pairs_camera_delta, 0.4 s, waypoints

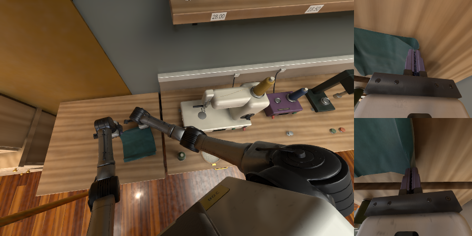R -216 48 819, 0 36 93, -29 -89 35, 2. L -391 98 800, 0 37 93, -29 -89 35, 2. Base. Head -34 69. Camera 849, 0 -36 -93

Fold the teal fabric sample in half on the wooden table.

R: position x=+0 y=+0 z=-1 grip=-2 | L: position x=+0 y=+0 z=-1 rotation rx=+0.0 ry=+0.0 rz=+0.0 grip=-2
